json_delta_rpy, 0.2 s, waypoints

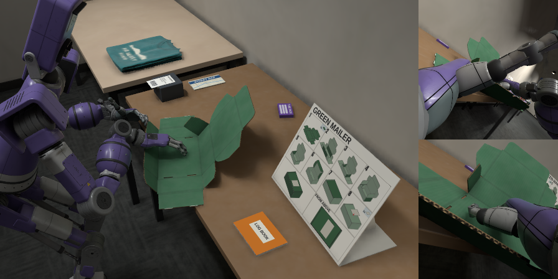R 472 -17 775, 32 4 -95, 95 -4 32, 24, tips 70 70 92, 21 107 124, 3 112 125, -13 107 122. L 337 155 819, 1 -99 -12, -95 2 -30, 80, tips 123 -11 37, 22 -106 124, 4 -106 126, -12 -107 122. Base. Camera 475 -1444 1818, 9 82 -57, 99 -15 -7

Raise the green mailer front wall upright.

{"right": {"position": {"x": 0.0, "y": -0.6, "z": -4.8}, "rotation": {"roll": 0.1, "pitch": 1.4, "yaw": -0.1}, "grip": 0.22, "thumb": {"thumb_x": -0.1, "thumb_y": 0.1, "thumb_z": 0.1}, "index": {"index_x": 0.5, "index_y": -0.1, "index_z": 0.4}, "middle": {"middle_x": -0.9, "middle_y": -3.3, "middle_z": 0.6}, "ring": {"ring_x": 0.0, "ring_y": 0.3, "ring_z": 0.0}}, "left": {"position": {"x": 0.8, "y": -0.6, "z": -0.5}, "rotation": {"roll": 0.1, "pitch": -0.2, "yaw": 0.1}, "thumb": {"thumb_x": -0.1, "thumb_y": 0.4, "thumb_z": 0.6}, "index": {"index_x": 0.0, "index_y": 0.1, "index_z": 0.0}, "middle": {"middle_x": 0.0, "middle_y": 0.4, "middle_z": -0.4}, "ring": {"ring_x": -0.1, "ring_y": -0.2, "ring_z": 0.0}}, "base": {"forward": 0.0, "left": 0.1, "turn_left": 0.0}}
